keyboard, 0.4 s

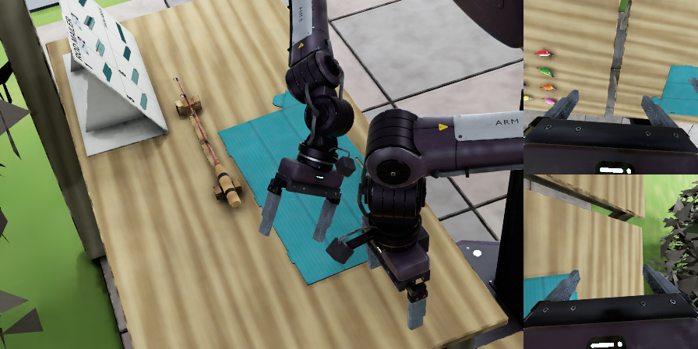R -61 1075 942, -37 75 -55, -73 -60 -32, 110. L 88 976 730, 0 100 0, -37 0 93, 110. Base. Camera 1246, -8 70 71, 99 11 0

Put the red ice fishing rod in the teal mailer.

R> a48 f14 w49 i7 q8 l6
